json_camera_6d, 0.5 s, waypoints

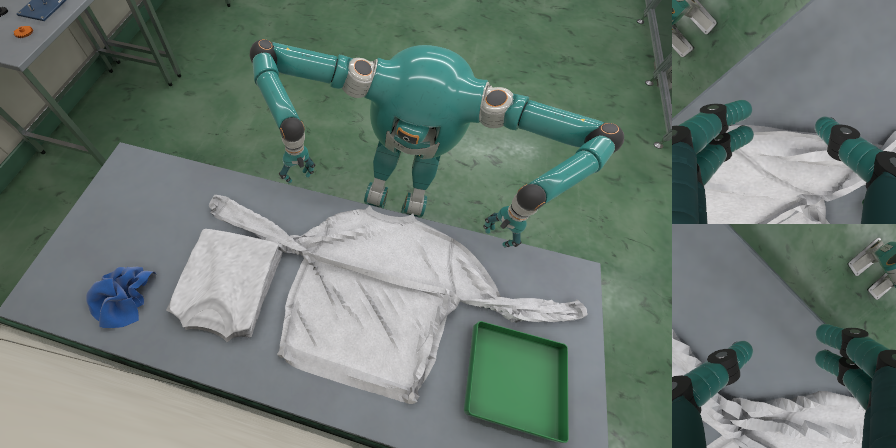R -136 -172 1342, -2 48 88, 86 -44 26, 50, tips 0 -34 145, 12 33 147, -12 33 146. L 535 40 1239, 0 48 88, 56 73 -40, 50, tips 0 34 146, 12 -33 147, -12 -33 147. Base. Camera 1218, 1 -47 -88
{"right": {"position": [-0.136, -0.172, 1.342], "rotation": [-0.515, -0.756, 0.405, 0.857, -0.444, 0.261], "gripper": 0.050, "thumb": [0.000, -0.034, 0.145], "index": [0.012, 0.033, 0.147], "middle": [-0.012, 0.033, 0.146]}, "left": {"position": [0.535, 0.040, 1.239], "rotation": [0.829, -0.489, 0.272, 0.560, 0.728, -0.397], "gripper": 0.050, "thumb": [0.000, 0.034, 0.146], "index": [0.012, -0.033, 0.147], "middle": [-0.012, -0.033, 0.147]}, "base": [0.000, 0.000, 0.000]}

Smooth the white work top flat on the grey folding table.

{"right": {"position": [-0.066, -0.121, 1.340], "rotation": [-0.909, -0.367, 0.200, 0.418, -0.785, 0.457], "gripper": 0.050, "thumb": [0.000, -0.034, 0.145], "index": [0.012, 0.033, 0.146], "middle": [-0.012, 0.033, 0.146]}, "left": {"position": [0.461, 0.030, 1.268], "rotation": [0.998, -0.040, 0.041, 0.055, 0.867, -0.495], "gripper": 0.050, "thumb": [0.000, 0.034, 0.145], "index": [0.012, -0.034, 0.147], "middle": [-0.012, -0.033, 0.147]}, "base": [0.000, 0.000, 0.000]}
